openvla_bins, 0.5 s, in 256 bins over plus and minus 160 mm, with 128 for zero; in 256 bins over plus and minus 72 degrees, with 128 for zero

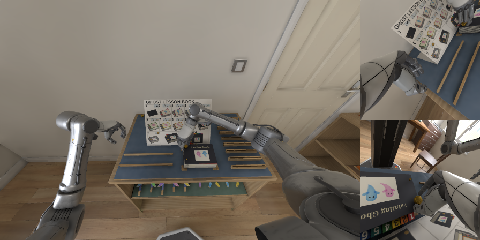R 34 157 720, 0 74 67, -66 50 -56, 17, tips 15 27 134, 17 74 135, 7 47 80, -11 43 72. L -334 102 653, 0 74 67, -51 57 -64, 33, tips 15 -26 135, 26 -75 135, 7 -75 136, -11 -43 71. Base. Head -12 41. Camera 1464, 0 -75 -67

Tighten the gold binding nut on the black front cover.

128 128 128 128 128 128 31 128 129 129 128 124 128 128 128 128 128 128 128 128 128 128 128 128 128 81 128 128 128 128 128 128 128 128 128 128 128 128 128 128 128 128 128
